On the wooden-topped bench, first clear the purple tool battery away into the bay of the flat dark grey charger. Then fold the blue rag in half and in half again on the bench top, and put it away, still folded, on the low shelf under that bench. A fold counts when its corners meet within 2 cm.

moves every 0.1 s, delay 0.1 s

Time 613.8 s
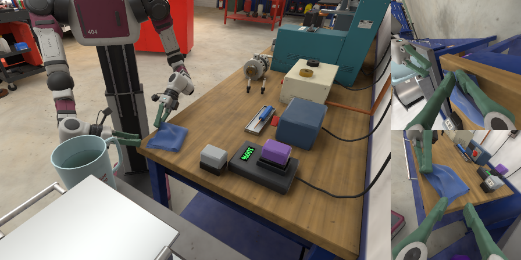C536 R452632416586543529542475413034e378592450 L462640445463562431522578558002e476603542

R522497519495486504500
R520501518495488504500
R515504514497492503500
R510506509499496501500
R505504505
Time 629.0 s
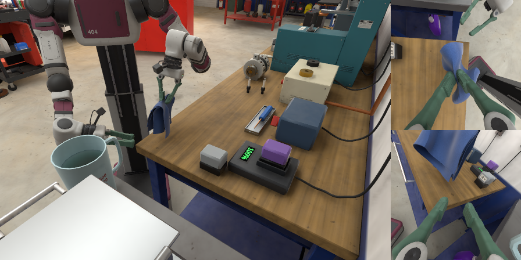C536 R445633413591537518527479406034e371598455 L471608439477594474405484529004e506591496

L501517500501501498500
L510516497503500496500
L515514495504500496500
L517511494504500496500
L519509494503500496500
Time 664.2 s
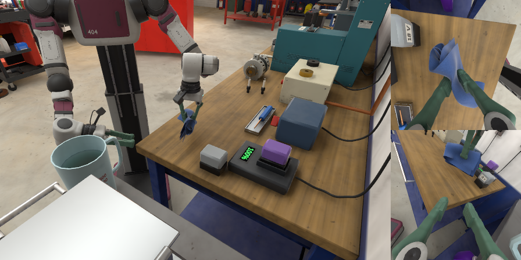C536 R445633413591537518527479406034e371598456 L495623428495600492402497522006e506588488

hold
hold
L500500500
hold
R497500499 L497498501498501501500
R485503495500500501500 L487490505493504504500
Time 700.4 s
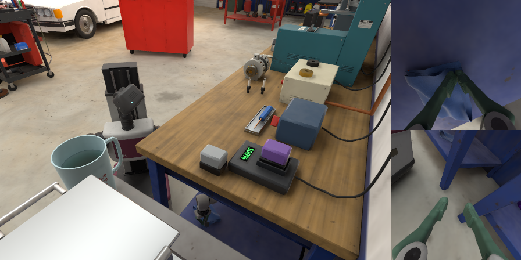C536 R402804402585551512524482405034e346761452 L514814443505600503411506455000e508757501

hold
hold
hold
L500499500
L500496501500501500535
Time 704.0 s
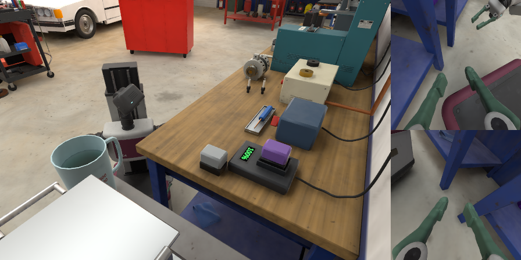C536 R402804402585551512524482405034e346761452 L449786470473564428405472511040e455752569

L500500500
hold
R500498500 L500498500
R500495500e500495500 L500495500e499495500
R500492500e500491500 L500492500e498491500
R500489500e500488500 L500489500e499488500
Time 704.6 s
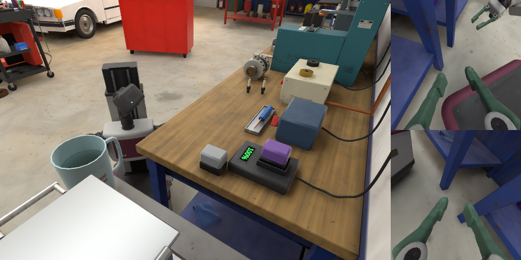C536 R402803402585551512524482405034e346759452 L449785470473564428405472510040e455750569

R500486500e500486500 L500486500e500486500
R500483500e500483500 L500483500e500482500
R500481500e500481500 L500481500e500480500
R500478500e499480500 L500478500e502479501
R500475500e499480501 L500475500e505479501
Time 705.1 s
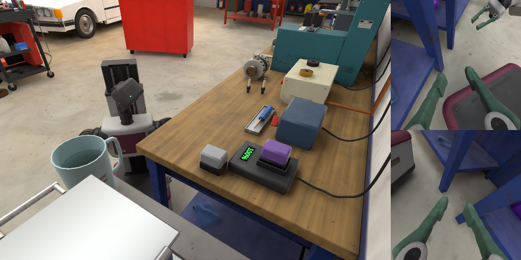C536 R402795402585551512524482405034e346752452 L449777470473564428405472510040e456743569

R500475500e499480501 L500475500e505479501
R500479500e500480500 L500479500e501480500
R500480500e500480500 L500480500e500480500
R500479500e500480500 L500480500e500480500
R500480500e500480500 L500480500e500480500
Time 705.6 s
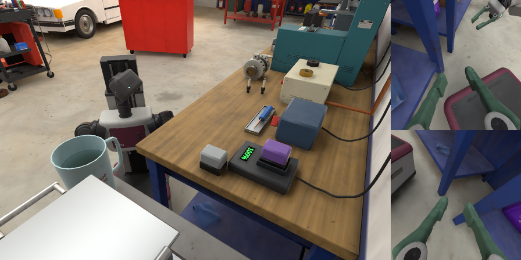C536 R402780402585551512524482405034e346738453 L449763470473564428405472510040e457729569

R500482500e500480500 L500481500e499480500
R500481500e500480500 L500481500e499480500
R500479500e500480500 L500480500e500480500
R500480500e500480500 L500480500e500480500
R500481500e500480500 L500481500e499480500
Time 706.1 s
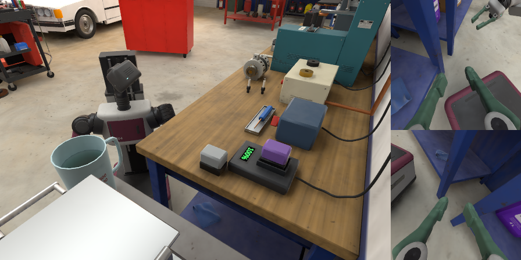C536 R402769402585551512524482405034e346727453 L449751470473564428405472510040e457718569

R500480500e500480500 L500480500e500480500
R500479500e500480500 L500480500e500480500
R500480500e500480500 L500480500e500480500
R500481500e500480500 L500481500e499480500
R500480500e500480500 L500480500e501480501
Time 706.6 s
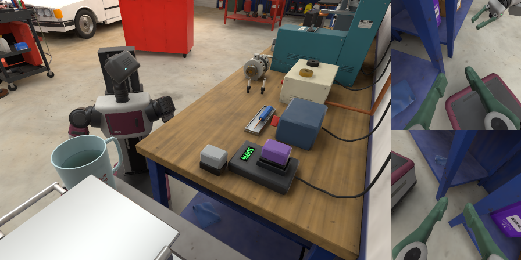C536 R402758402585551512524482405034e346716453 L449740470473564428405472510040e457707569

R500479500e500480500 L500479500e501480500
R500480500e500480500 L500480500e500480500
R500481500e500480500 L500481500e499480500
R500480500e500480500 L500479500e501480500
R500480500e500480500 L500480500e500480500
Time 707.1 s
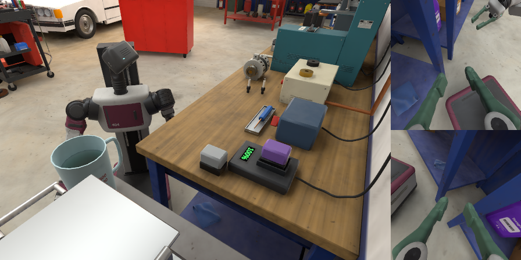C536 R402748402585551512524482405034e346707453 L449730470473564428405472510040e457698569

R500481500e500480500 L500481500e499480500
R500480500e500480500 L500480500e500480500
R500480500e500480500 L500480500e500480500
R500480501e500480500 L500480500e500480500
R500479500e500480500 L500480500e500479500
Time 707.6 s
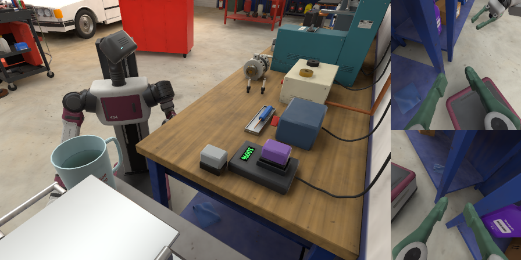C536 R402737402585551512524482405034e346695453 L449719470473564428405472510040e457687569

R500479500e500480500 L500479500e500479500
R500480500e500480500 L500480500e500479500
R500481500e500480500 L500481500e499480500
R500480500e500480500 L500480500e500480500
R501479500e500480500 L500479500e501480501
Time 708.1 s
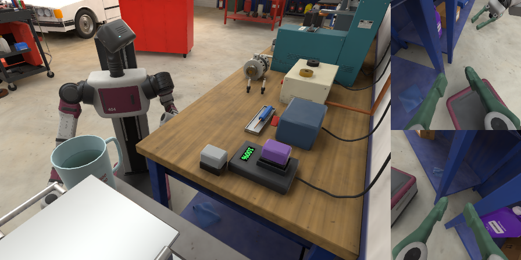C536 R402725402585551512524482405034e346684453 L449708470473564428405472511040e457675569

R500480500e500480500 L500480500e500480500
R500481500e500480500 L500481500e500480500
R500481500e500480500 L500481500e499480500
R500481500e500480500 L500481500e499480500
R500481500e500480500 L500481500e499480500
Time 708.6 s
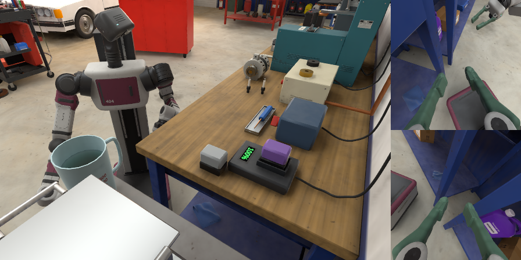C536 R402714402585551512524482405034e346673453 L449696470473564428405472511040e457664569

R500482500e501480499 L500482500e497480500
R500485500e502480499 L500486500e494480500
R500489500e501485499 L500489500e496485500
R500493500e501491500 L500492500e499491500
R500495500e500496500 L500495500e501495500
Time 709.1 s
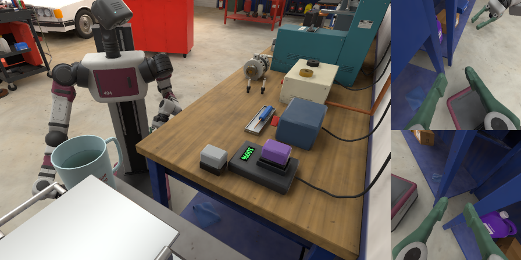C536 R402705402585551512524482405034e346662452 L449688470473564428405472510040e455653569

hold
hold
L500499500
R500497500 L500497500
R500492500e500492500 L500492500e500492500
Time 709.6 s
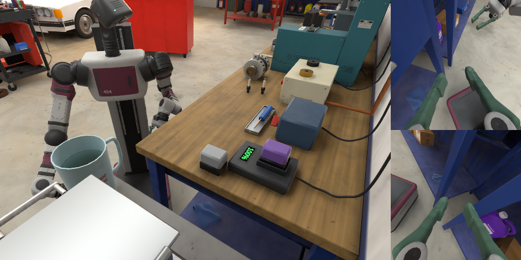C536 R402704402585551512524482405034e346661452 L449686470473564428405472510040e455652569

R500486500e501484500 L500485500e499484500
R500480500e500480500 L500480500e500480500
R500475500e499480501 L500476500e504480501
R500474500e498480501 L500474500e506479501
R500477500e499480501 L500477500e503479501
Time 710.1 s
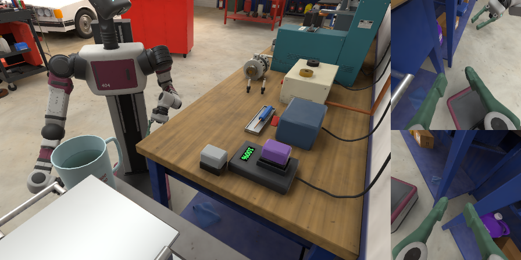C536 R402694402585551512524482405034e346653453 L449676470473564428405472510040e456644569

R500480500e500480500 L500480500e500480500
R500480500e500480500 L500481500e500480500
R500480500e500480500 L500480500e500480500
R500481500e500480500 L500480500e499480500
R500480500e500480500 L500480500e500480500
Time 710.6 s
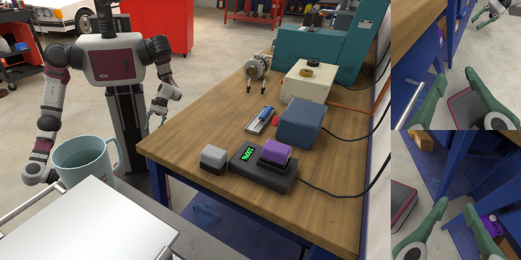C536 R402682402585551512524482405034e346642453 L449664470473564428405472510040e457633569

R501479500e500480500 L500480500e500480500
R500480500e500480500 L500481500e500480500
R500481500e500480500 L500481500e500480500
R500483500e501480499 L500483500e497480500
R500489500e502482499 L500488500e493482500
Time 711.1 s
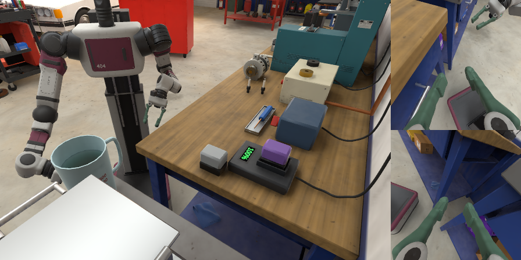C536 R402671402585551512524482405034e346631453 L449653470473564428405472511040e457622569

R500495500e501490499 Le495490500
hold
hold
hold
hold
L503491488495507499500
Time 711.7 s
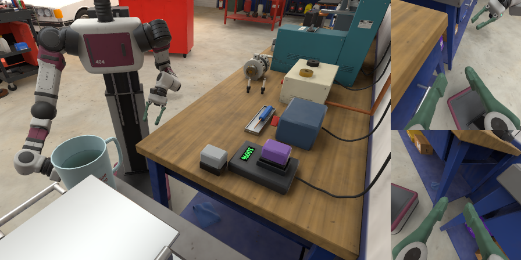C536 R402669402585551512524482405034e346626452 L449651470473564428405472510040e455617569

L505482474490513498500
L510476462488517498500
L514473455488519497540
L517473454491518494540
R500500500 L520475455494515493540
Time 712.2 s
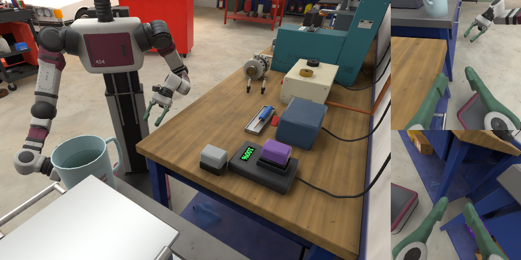C536 R402669402585551512524482405034e346626452 L453642454457553427410479538040e485625552

L524477455497512492540
L528480456500510490540
L532483458502507490540
L535485459504504490540
L537486461505502490540
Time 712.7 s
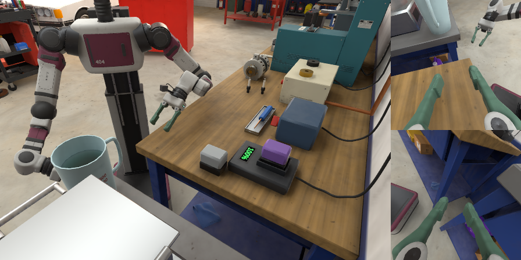C536 R402669402585551512524482405034e346626452 L468629430449559437420494559059e512619517

L538486462506501491500
L540487464507500491500
L542488465507499491500
L543489466508498492500
L543490468508497493500
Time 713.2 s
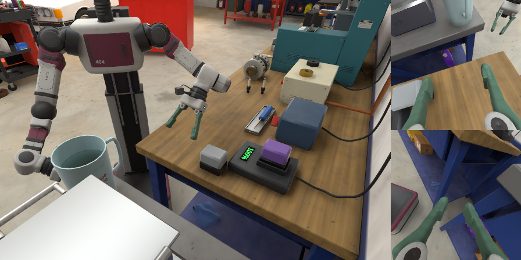C536 R402669402585551512524482405034e346626452 L493620406460575447421500561099e518604486

L542491471508496493500
L539492474508496493500
L533494479507496494500
L526496485505496496500
L514499493503497497500
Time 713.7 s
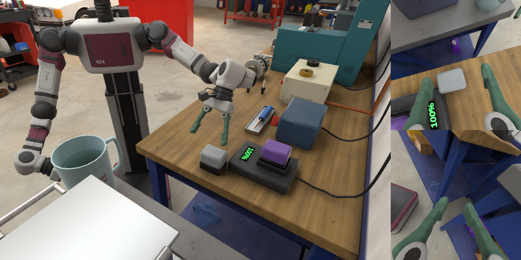C536 R402669402585551512524482405034e346626452 L512615393470585456418500557099e516591471

L504502498
hold
hold
hold
hold
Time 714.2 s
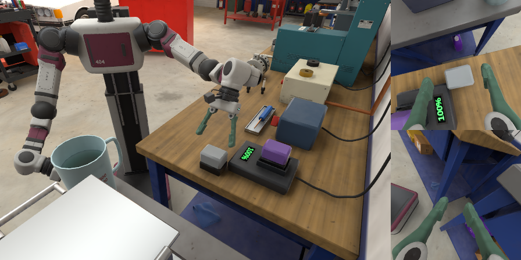C536 R402669402585551512524482405034e346626452 L516615391473586458416501555099e516587468

hold
L499501501
hold
hold
hold
L500511500
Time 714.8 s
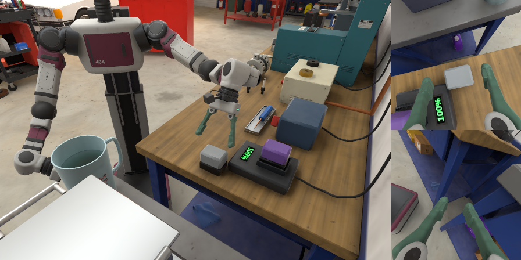C536 R402669402585551512524482405034e346626452 L516615391473586458416501555099e516588468

L500522500
L500525500
L501524500
L500520500
L500516500
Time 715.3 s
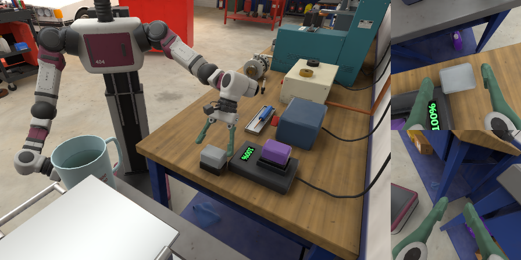C536 R402669402585551512524482405034e346626452 L516627391473587458416500555099e514594470

L500513500
L500512500
L500508500
hold
hold
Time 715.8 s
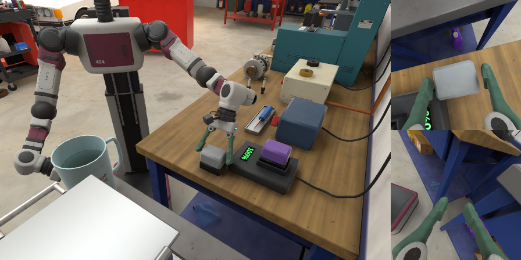C536 R402669402585551512524482405034e346626452 L516633391473587458416501555099e513596470

L500499501500500500481
hold
hold
hold
hold
hold
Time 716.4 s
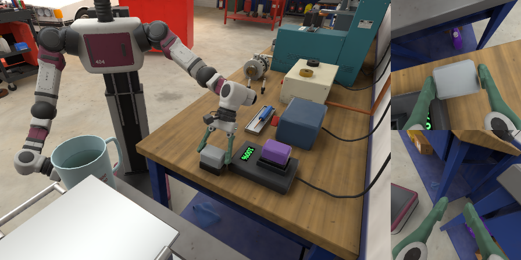C536 R402669402585551512524482405034e346626452 L516633391473587458416501555088e513596470

hold
L500500500500500500493
L500500500500500500490
hold
hold
hold
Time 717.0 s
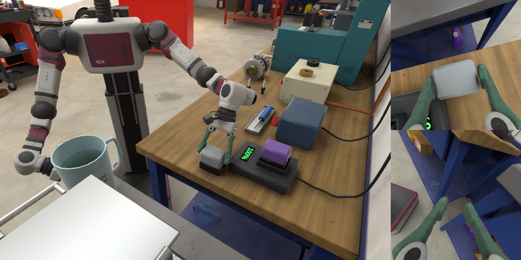C536 R402669402585551512524482405034e346626452 L516633391473587458416501555086e513596470

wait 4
L500499499
hold
hold
hold
L498491503
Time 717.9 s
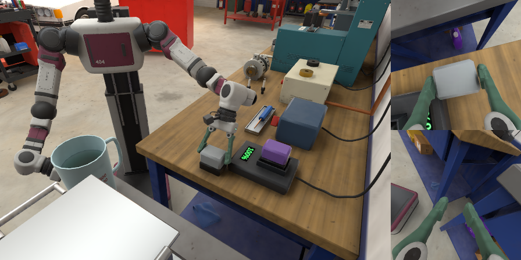C536 R402669402585551512524483405034e346626452 L516633391473587458416501555086e513596470

L495484506
L490485515
L484490526
L480495534
L478498538
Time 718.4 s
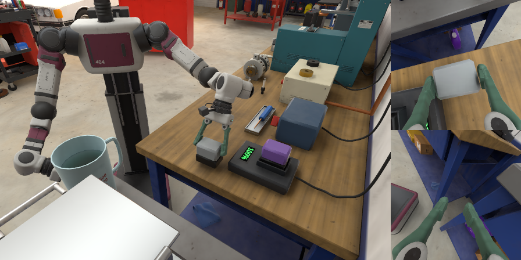C536 R402669402585551512524483405034e346626452 L512628397474587458416501554086e516598476

L477499539
L477499538
L477499538
L476499538
L477498538
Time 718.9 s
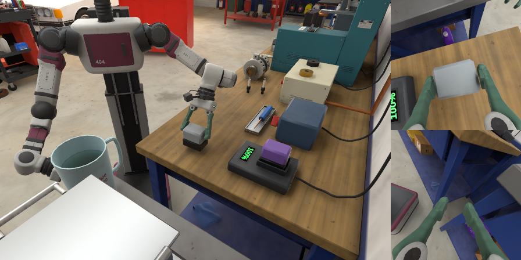C536 R402669402585551513524483405034e346626452 L498628420474587457416501554086e523604499

L478499536
L482501529
L487503520
L491507511
L494509505
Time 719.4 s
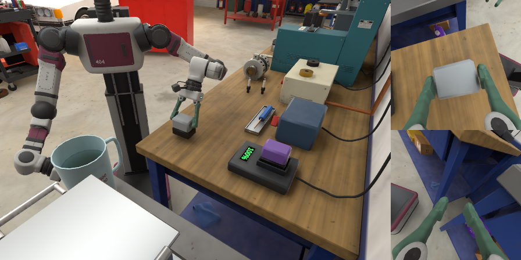C536 R402669402585551512524482405034e346626452 L489628435473587458416501555086e525602509

L497507502
L499505501
L500502501
hold
L500499500
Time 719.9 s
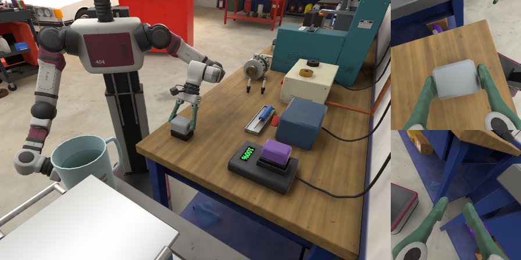C536 R402669402585551512524483405034e346626452 L487633436473587458416501555086e523605511

hold
hold
hold
L500500500500500500514
hold
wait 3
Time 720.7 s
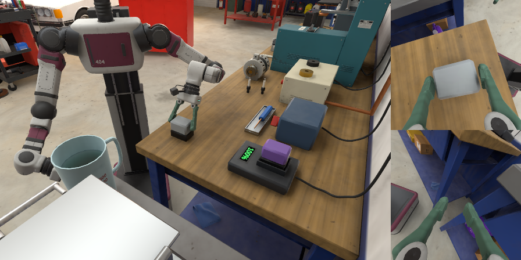C536 R402669402585551512524482405034e346626452 L487633436473587458416501555097e523605511

hold
hold
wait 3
L500498500
L500487501
L500474501
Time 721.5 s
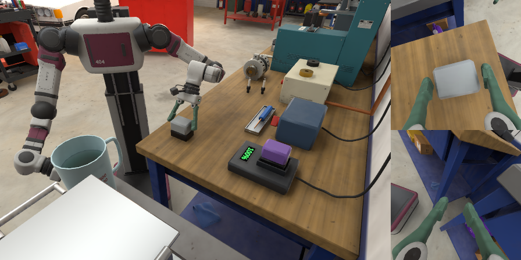C536 R402669402585551512524482405034e346626452 L487632436473587458416500555100e523605511

L500468501
L501466503
L504464508
L508462511
L508465512
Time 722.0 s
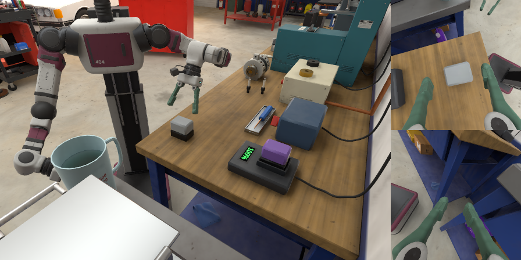C536 R402669402585551512524483405034e346626452 L490610439473587458416501555100e533583511

L507471512
L504483507
hold
hold
hold
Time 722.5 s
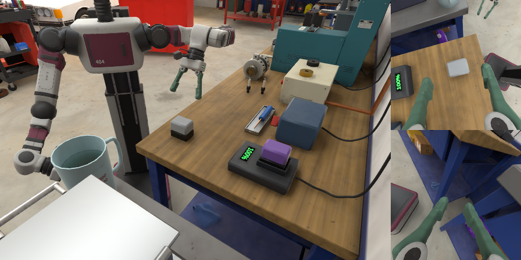C536 R402669403585551512524482405034e346626452 L491602443473587458416501555100e534567517

hold
hold
hold
hold
hold
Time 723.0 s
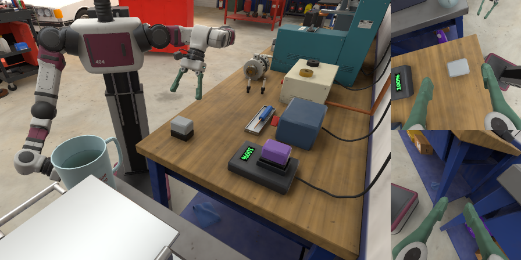C536 R402669402585551512524482405034e346626452 L491602443473587458416501555100e534567517

hold
hold
hold
hold
hold
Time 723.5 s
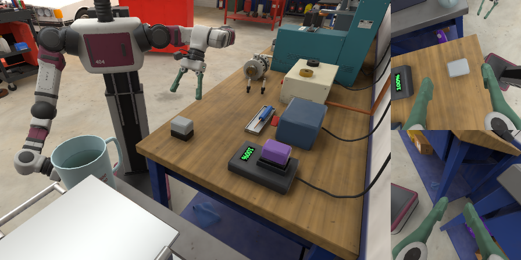C536 R402669402585551512524482405034e346626452 L491602443473587458416501555100e534567517

hold
hold
hold
hold
hold
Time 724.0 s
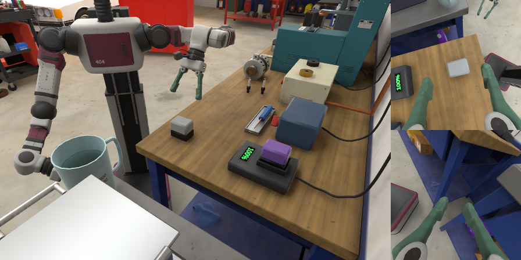C536 R402669402585551512524482405034e346626452 L491602443473587458416501555100e534567517

done
